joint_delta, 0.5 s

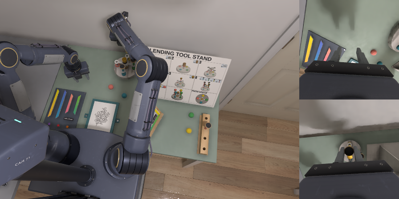R joints -8 59 26 61 -52 65 41, 645 -35 182, 26 0 -97, 0 -100 0, 28. L joints -16 38 -13 108 -19 38 47, 446 166 94, 0 0 -100, 44 -90 0, 48. Torso joints 542. Base. Camera -9 -276 1105, 36 6 -93, 17 -99 0

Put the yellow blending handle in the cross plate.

R502507495505497488505495 B500500500
